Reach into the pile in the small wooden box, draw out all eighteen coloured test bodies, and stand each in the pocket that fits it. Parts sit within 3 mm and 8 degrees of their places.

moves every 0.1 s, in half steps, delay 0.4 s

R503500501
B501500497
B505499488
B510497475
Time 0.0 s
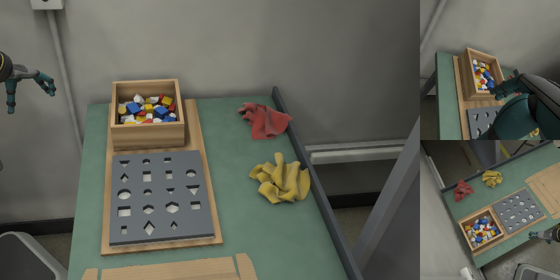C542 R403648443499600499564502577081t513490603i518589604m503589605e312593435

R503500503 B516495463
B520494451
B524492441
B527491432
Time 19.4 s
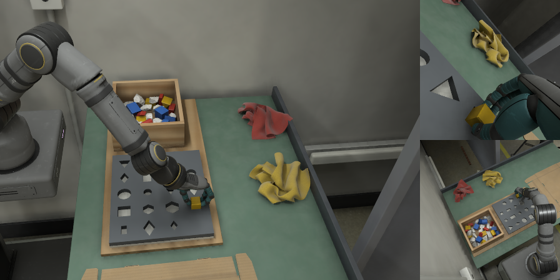C542 R500710423502600501598498519022t513521604i518556605m503556605e422609437

Rt500495500
hold
hold
hold
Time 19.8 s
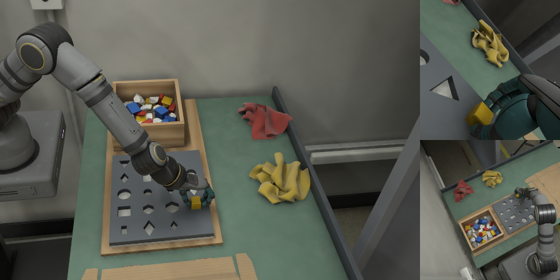C542 R500710423502600501598498519028t513519604i518560605m503560605e422609437

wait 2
R500488500m500499500
R498474501500498500500
R497458508503494501500
R491450516503486503500t500501500
R480450533507476508500
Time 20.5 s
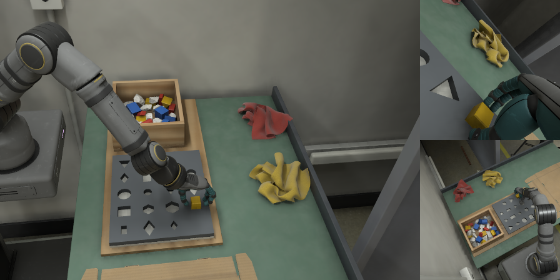C542 R500710423502600501598498519037t513515604i518564605m503564605e422609437

R470456550509466512500
R462462564512460515500
R460464569512456515500
R458468569512454515500
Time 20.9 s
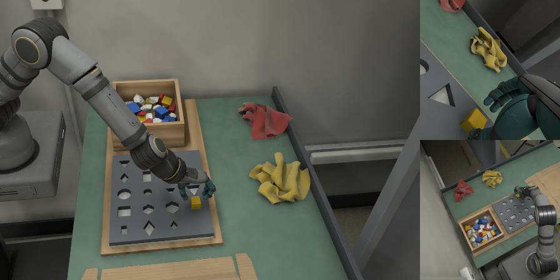C542 R499704424501600502597498522036t513515604i518564605m503564605e420607438

R457468568512454515500
R459470567513454517500
R462468568513456517500
R463466567513454517500
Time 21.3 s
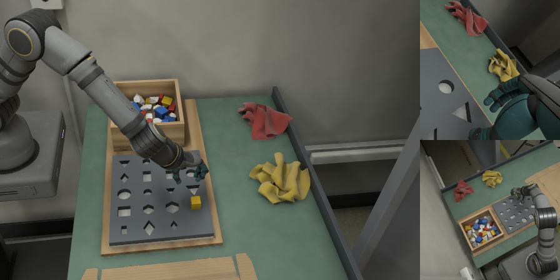C542 R494698432495600506592502539036t513515604i518564605m503564605e416604441

R462466568512454515500
R458466569512454515500
R456468570512454515500
R455468568513456517500
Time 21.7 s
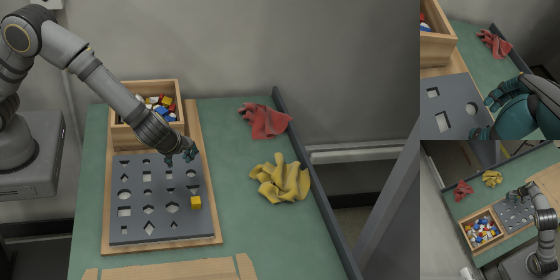C542 R487693444484598510578506563036t513515604i518564605m503564605e414603442

R456468566513456517500
R458474569513456517500
R455486573512454515500
R452496571512454515500
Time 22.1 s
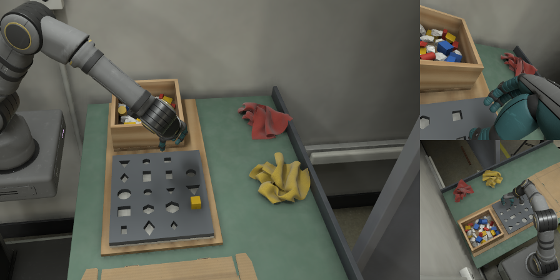C542 R480688455474596511559507580036t513515604i518564605m503564605e414602443

R447504569512454515500
R447510569512456515500
R445512570512456515500
R444512572513454517500
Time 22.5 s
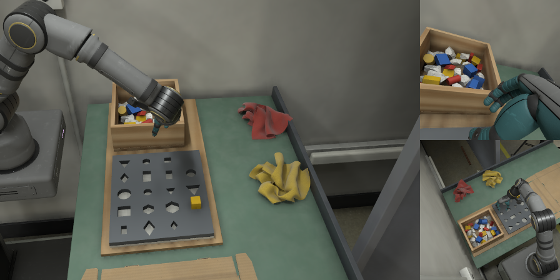C542 R473684466464593509538506592036t513515604i518564605m503564605e414602445

R442510573513454517500
R444508572513454517500
R445512570512456515500
R452522561511462513500e523524532
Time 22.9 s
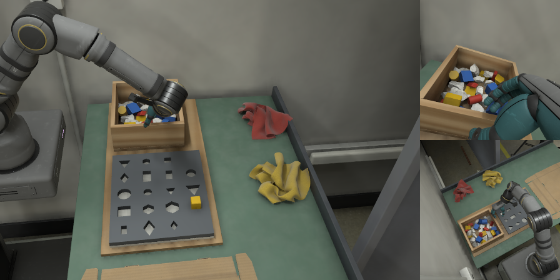C542 R464685476455589505515502599036t513515604i518564605m503564605e417604448

R463536548508470510500
R475544531507482506500
R489544515503490503500
R495532504
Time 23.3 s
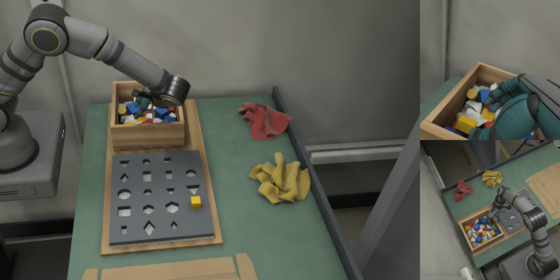C542 R455687487447585498490496599036t513515604i518564605m503564605e420607451

hold
hold
hold
hold
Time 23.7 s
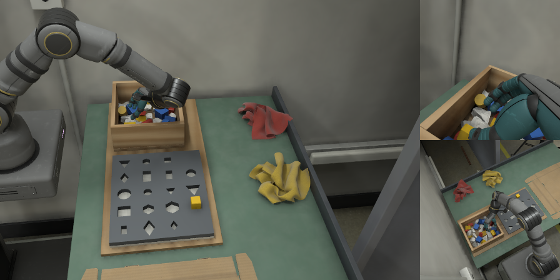C542 R451693492445583495480492598036t513515604i518564605m503564605e424611455

R500512500
R499524503503498501500
R498540505
R498548505
R498548505503498501500
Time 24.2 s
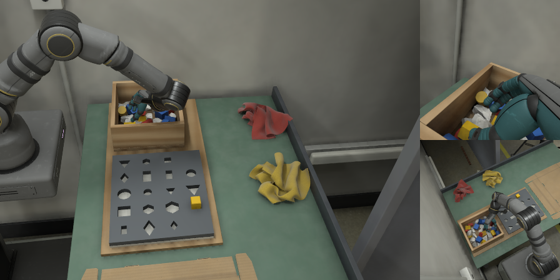C542 R451695492445583495480492598036t513515604i518564605m503564605e425612455

R499544503
R500536500
R499528498
R501518497
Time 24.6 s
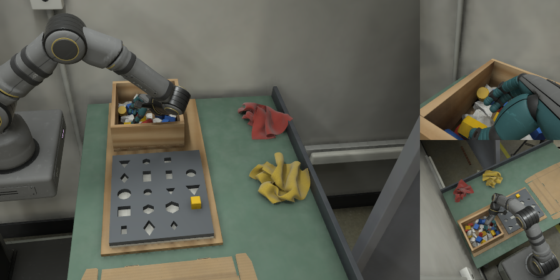C542 R451699493444583495479491597036t513515604i518564605m503564605e427615456

hold
hold
hold
Rm499502501
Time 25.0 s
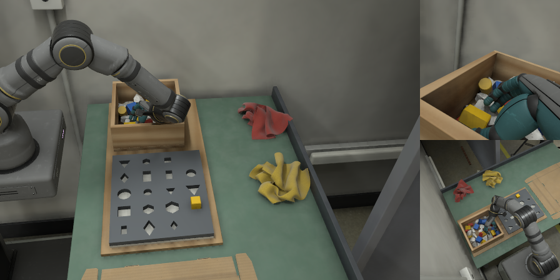C542 R451706493444583496478490597036t513515604i518564605m503563605e430618456

Rm499502502
Rt500503500i500498500m499499501
R498506501i500499500m499501501
Rt500507499i500496500m499499500
Rt500511498i500493499m499497500
hold
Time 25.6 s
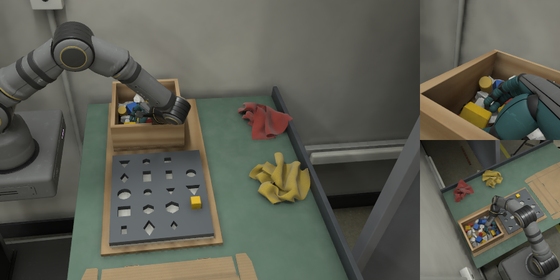C542 R451706493444583497478489597035t513515604i518564605m504562604e430619456

Rt500508498i500495499m499497500
Rt500494501i500502500m499500501
Rt500493502i500502501m499501502
Rt500492501
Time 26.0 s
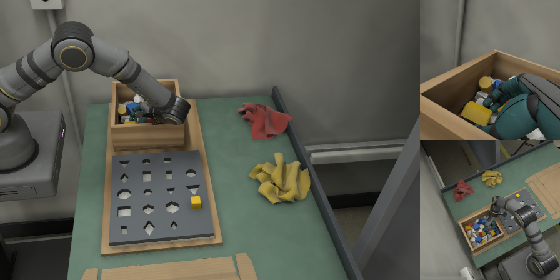C542 R451706493444583497478489597027t513521604i518560605m504561604e430619456

Rt500496500m499502502
Rt500500499m499503502
Rt500502500m499503502
hold
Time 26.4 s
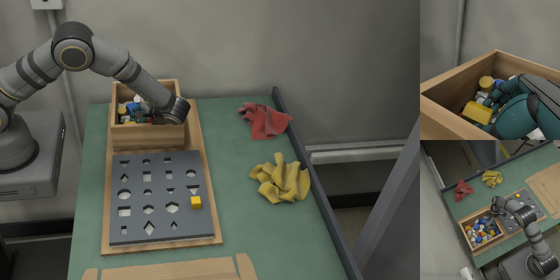C542 R451706493444583496478489597027t513520604i518560605m504559604e430619456

Rm499503502
hold
Rm498504502
Rt500503500i500496500m499499501
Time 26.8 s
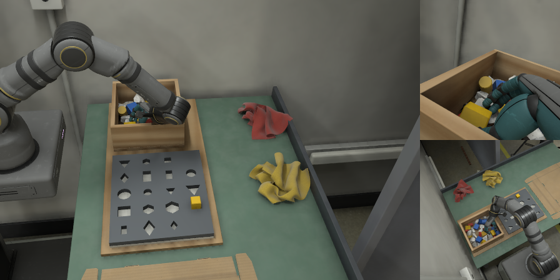C542 R451706493444583497478489597031t513517604i518561606m504559605e430619456

Rt500505500i500493500m500496501
Rt500505500m500495500
Rt500505500i500493500m500495500
Rt500503499i500497499m499500500
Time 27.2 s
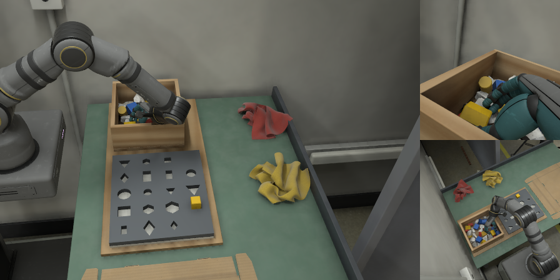C542 R451706493444583497478489597030t513518605i518561606m504559605e430619456

Rt500508498i499495498m500499499
Rt500512497i499493497m500498499
Rt501513497
Ri500492498
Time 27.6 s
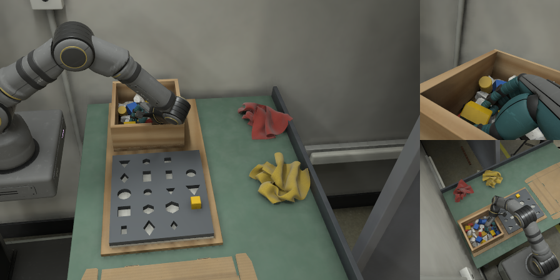C542 R451706493444583497478489597024t513520605i518556606m504556605e430619456

hold
Rt501511497
hold
hold
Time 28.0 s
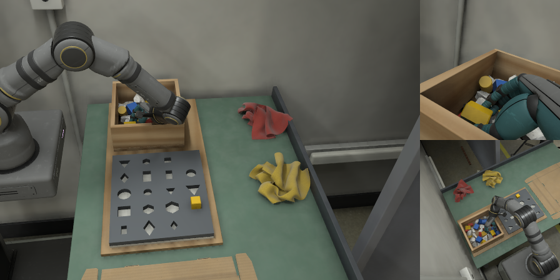C542 R451707493444583496478490597022t513521605i517555605m504556605e430619456

R499496498
R499486498
R499466498
R497442499t500508499i499494499m500498500
R499420498499502498500
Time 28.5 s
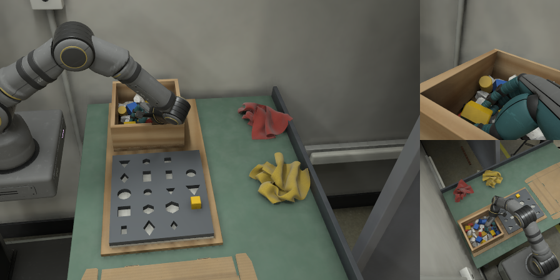C542 R451707493444583496478490597022t513521604i518555605m504556605e430619456

R501406497499504496500
R510416498498510488500t501509498i500494498
R518432502494516479500t501510498i500493498m500497499
R524452502493520471500t502511497i500492498
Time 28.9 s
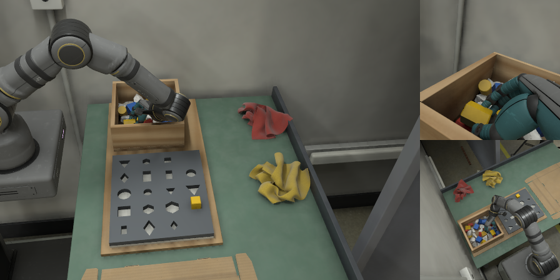C542 R451703493444583496478490597022t513521604i518556606m504557605e428617455

R529464502491524465500t501508498i500494498m500498499
R530470501492526462500
R534472500491528460500
R535474495491530460500
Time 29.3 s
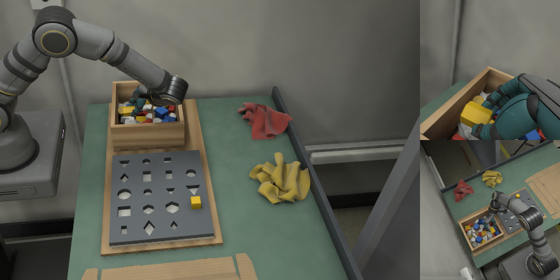C542 R452690493449586497482493598022t512521605i518556606m504557605e421609454

R535474491491530460500
R534474487491532460500
R532474484492532462500
R533474479492532462500
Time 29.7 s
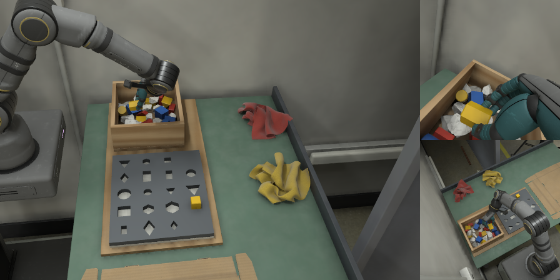C542 R457685494466594499494499600023t513521605i518556605m504557605e413602453

R535476474493532464500
R536478469493534464500
R537480467493534464500
R535480463491536465500
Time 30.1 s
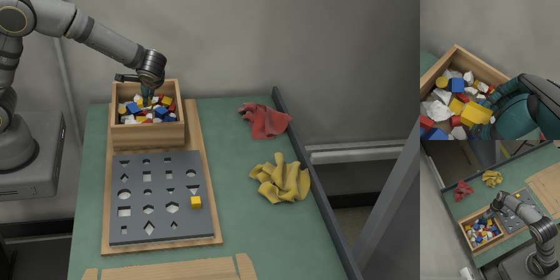C542 R462682493483599498509503600022t513521605i518556605m504557605e403596452

R535480461492536467500
R533484458491536469500
R532486454491536469500
R531492448489538470500
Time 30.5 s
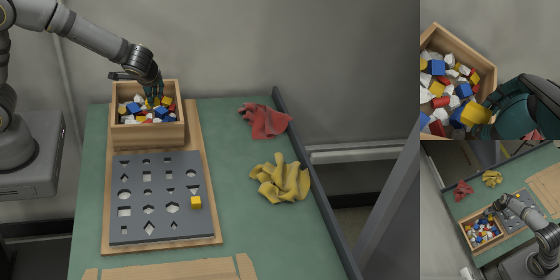C542 R469678488504600496529503596022t513521605i518556605m504557605e395593450

R531496441489538472500
R529504436488540473500t502509498
R527510430486540475500t502511497i499493498m500497499
R521516426485542478500t502509498i500494499
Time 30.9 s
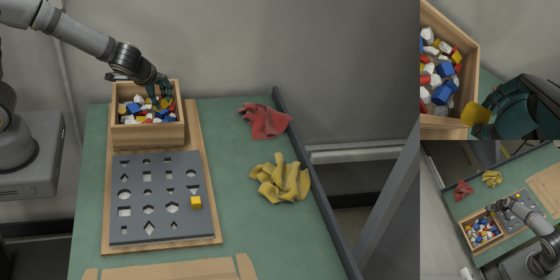C542 R475676482520597489547501588022t513521605i518556605m504557605e388592449

R517520425484542480500t501510497i500493498
R513526420482542481500t501511497i500492498
R509534417480542482500
R502542414477542485500
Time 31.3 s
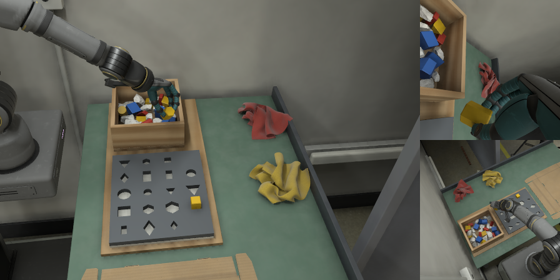C542 R480676472530593478564497576022t513521605i518556605m504557605e385591448

R497548412475542486500
R488552411474542488500
R483552410471540492500
R479550410469538492500
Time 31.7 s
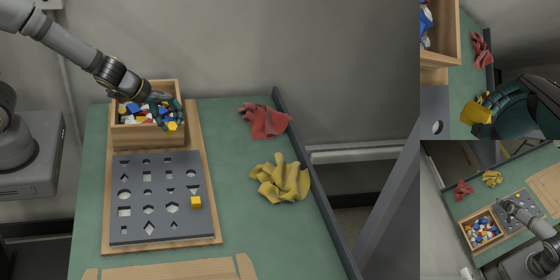C542 R482679460533587463579496561022t514522604i518556605m504556605e385591448

R475552411468536495500
R469548413466536496500
R463546413464534496500
R458542417463532497500e560526522
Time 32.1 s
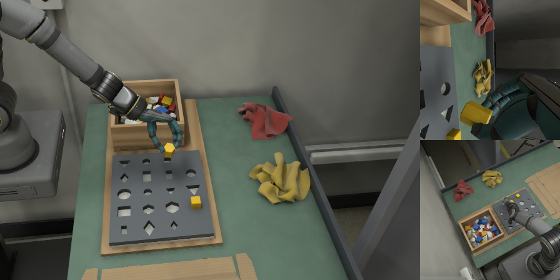C542 R481686446529579445591496542022t514522604i518556605m504556605e391592449

R456540423463528499500
R464544443470522501500
R475548462481514501500
R487546482489508500500t500509498i499493498
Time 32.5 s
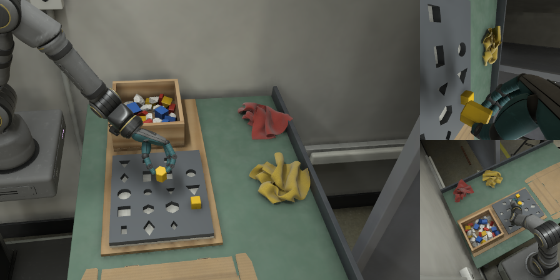C542 R476694432518567428597499524022t514522604i518556605m504556605e400595451

R493542494t499507499i499494499
hold
Rm500498499
R500506500t501508498
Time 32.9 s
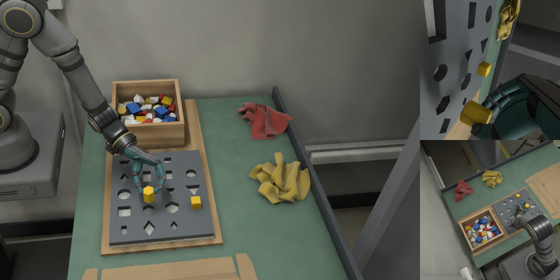C542 R470700421509554416599502511022t514522604i518556605m504556605e409600454

hold
hold
R502500499
hold
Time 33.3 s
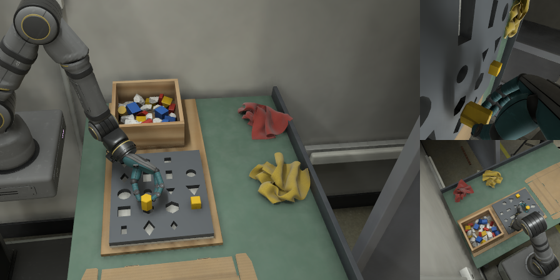C542 R469705421507552415600502510022t513521605i517555606m504556605e414603456

R502502499503500501500
R502506499504498500500
R502506499507498502500
R504506499507498502500
R504504499
